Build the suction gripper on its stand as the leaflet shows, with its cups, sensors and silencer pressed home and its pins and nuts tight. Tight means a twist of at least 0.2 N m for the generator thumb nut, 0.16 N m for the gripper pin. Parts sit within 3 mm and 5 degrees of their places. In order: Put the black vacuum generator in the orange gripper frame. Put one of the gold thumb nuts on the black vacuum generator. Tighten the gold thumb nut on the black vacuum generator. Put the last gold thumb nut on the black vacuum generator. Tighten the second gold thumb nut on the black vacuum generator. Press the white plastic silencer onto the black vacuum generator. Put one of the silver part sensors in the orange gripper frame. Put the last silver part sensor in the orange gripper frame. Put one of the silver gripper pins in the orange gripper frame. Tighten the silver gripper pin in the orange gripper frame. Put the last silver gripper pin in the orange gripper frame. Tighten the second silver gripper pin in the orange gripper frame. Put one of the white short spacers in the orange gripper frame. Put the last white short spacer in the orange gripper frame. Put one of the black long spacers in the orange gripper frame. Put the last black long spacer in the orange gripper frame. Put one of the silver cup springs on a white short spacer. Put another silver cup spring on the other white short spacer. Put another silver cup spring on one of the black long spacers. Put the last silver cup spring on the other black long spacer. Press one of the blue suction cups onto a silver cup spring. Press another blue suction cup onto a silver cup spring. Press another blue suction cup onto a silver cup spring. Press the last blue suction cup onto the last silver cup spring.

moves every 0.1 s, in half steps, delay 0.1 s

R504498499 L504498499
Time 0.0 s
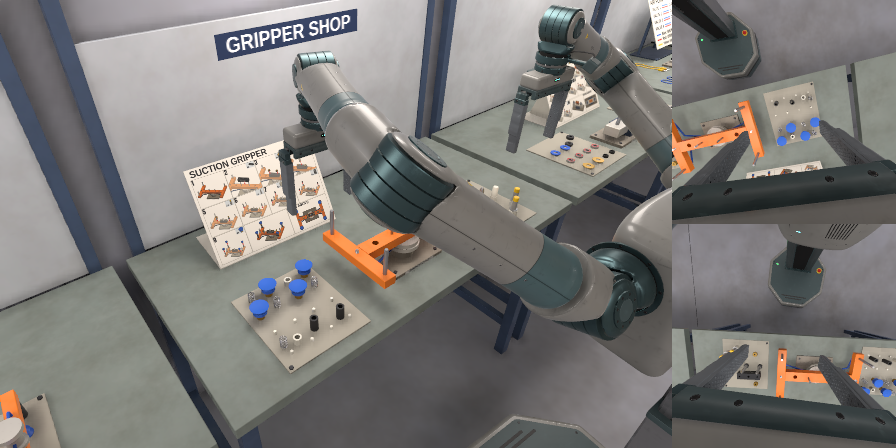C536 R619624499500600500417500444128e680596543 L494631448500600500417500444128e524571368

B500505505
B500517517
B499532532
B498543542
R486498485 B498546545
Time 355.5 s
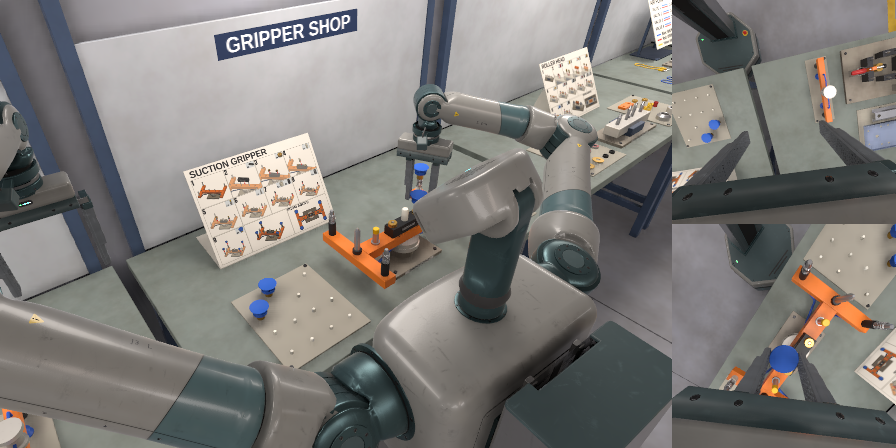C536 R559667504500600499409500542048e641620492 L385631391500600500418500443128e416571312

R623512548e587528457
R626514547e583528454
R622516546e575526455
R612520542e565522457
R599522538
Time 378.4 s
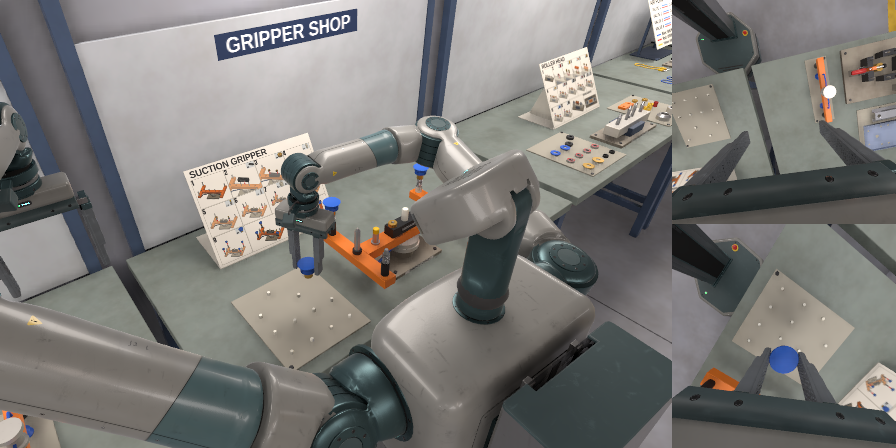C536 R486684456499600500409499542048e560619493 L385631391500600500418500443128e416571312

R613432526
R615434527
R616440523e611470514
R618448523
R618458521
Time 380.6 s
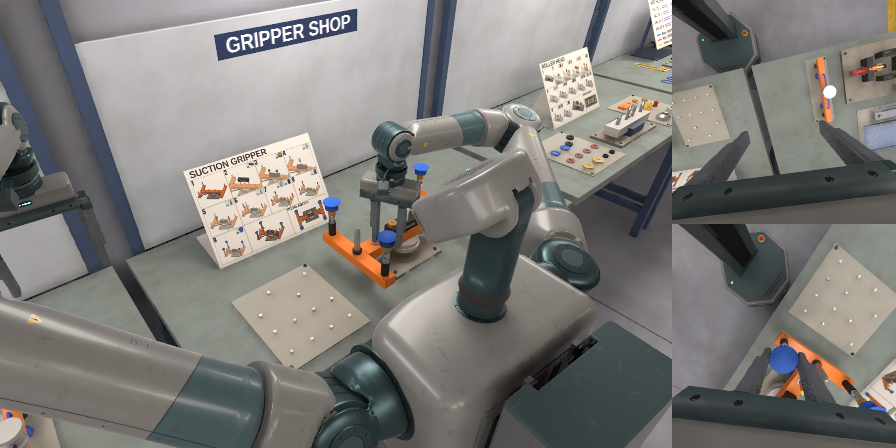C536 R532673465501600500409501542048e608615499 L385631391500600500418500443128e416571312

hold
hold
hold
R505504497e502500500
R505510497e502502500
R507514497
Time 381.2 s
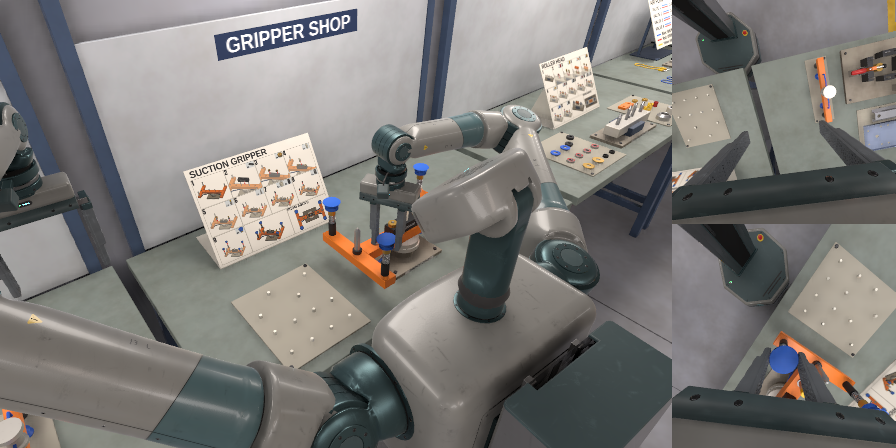C536 R532675465500600500409500542048e609616499 L385631391500600500418500443128e416571312

R504516499
hold
R505512497
hold
hold
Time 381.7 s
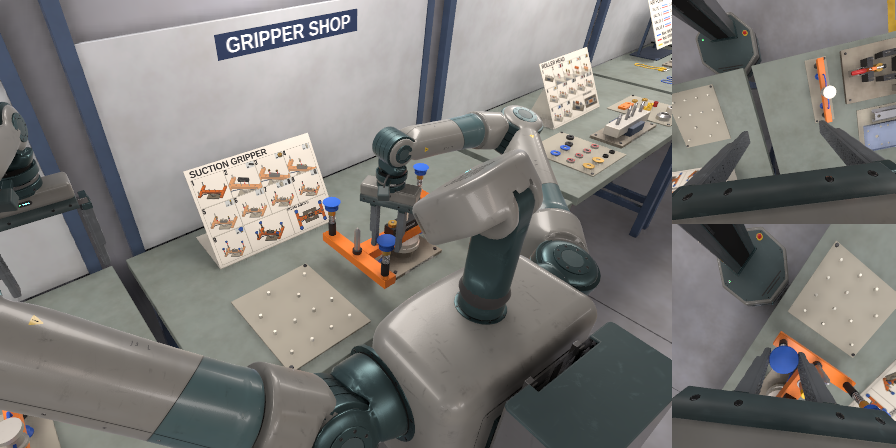C536 R532675465499600501409499542048e609616499 L385631391500600500418500443128e416571312

hold
R505504497
R503496496
R503494494
hold
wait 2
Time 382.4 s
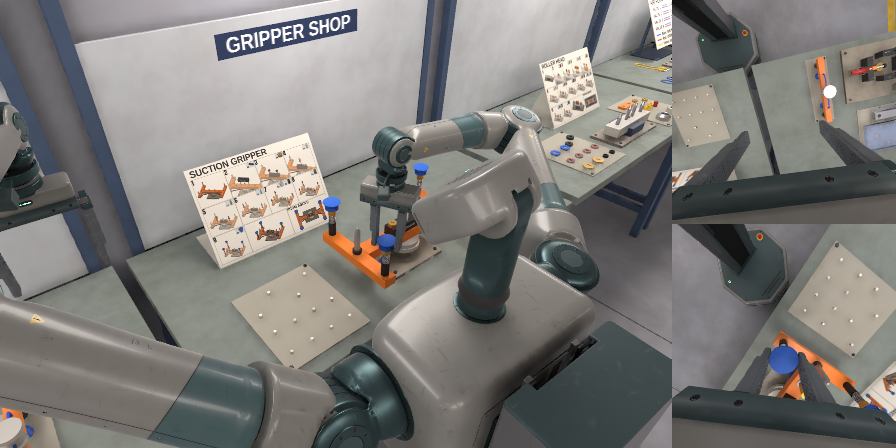C536 R532675465500600501409499542048e609616499 L385631392500600500418500443128e416572312

hold
R503494494498500500526
hold
hold
R502498500
R502490502
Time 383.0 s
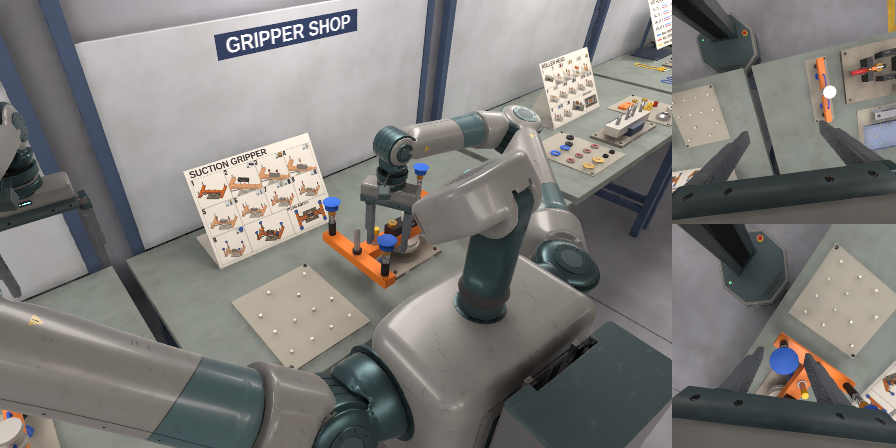C536 R532675464499600500409500542074e609616499 L385631391500600500418500443128e416571312

R504472503
R505448495500500500505
R505430481
R501420460500500500504e478444488
R497420435e464434485
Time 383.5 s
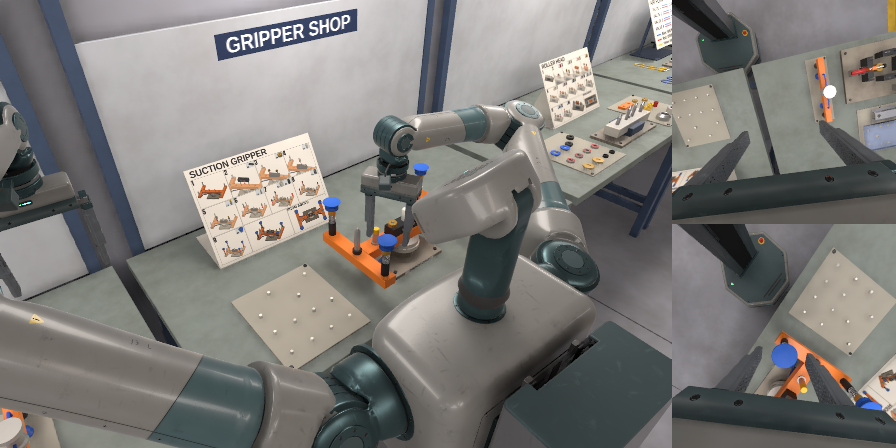C536 R532667463500600500409500542079e609612498 L385631391500600500418500443128e416571312

R494428418500500498505e452432483
R494436408e447434480
R494446408
R497458412
R499480427
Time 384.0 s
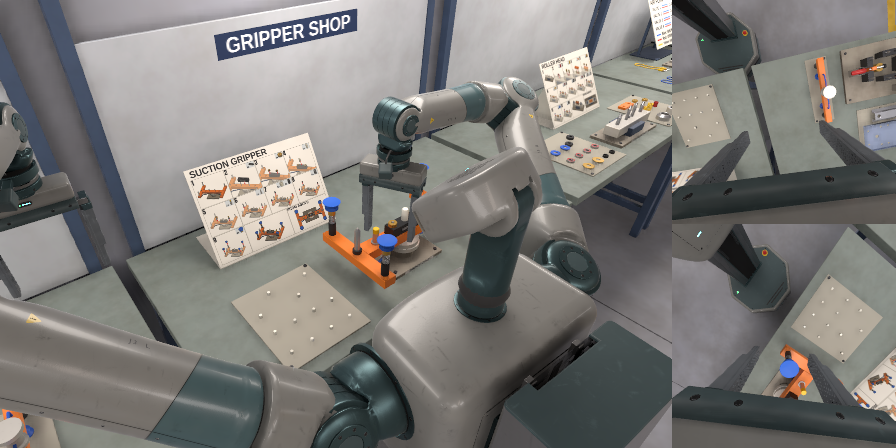C536 R530652446500600500409500542089e599596494 L385631391500600500418500443128e416571312

R502502445
R502514466498500502504
R503510482
hold
R505500497500500500497
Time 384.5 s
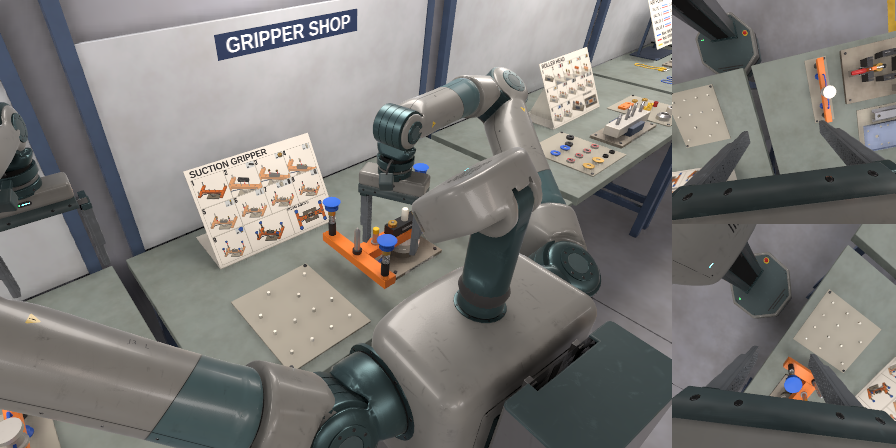C536 R530651435500600500409500542093e592592492 L385631391500600500418500443128e416571312

hold
hold
hold
hold
hold
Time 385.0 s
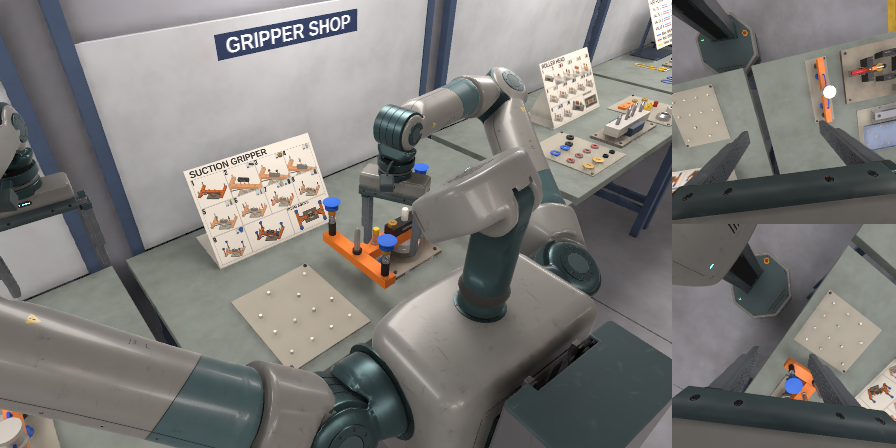C536 R530651435500600500409500542090e592591492 L385631391500600500418500443128e416571312

hold
hold
hold
hold
hold
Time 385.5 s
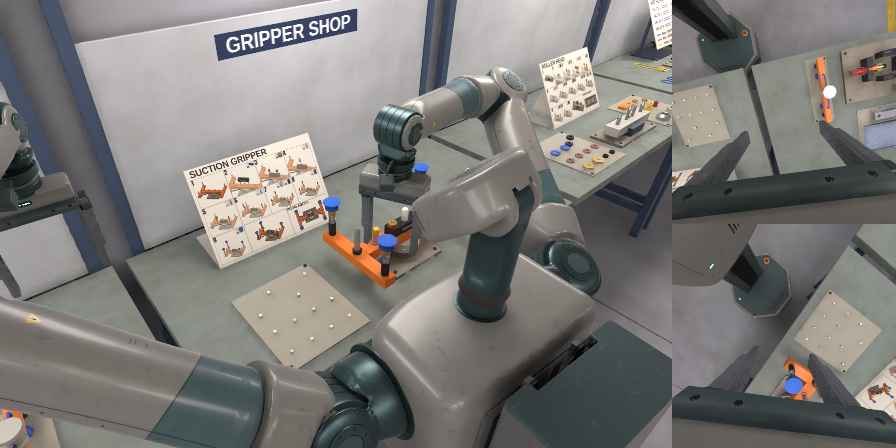C536 R530651435500600500409500542090e592591492 L385631391500600500418500443128e416571312

done
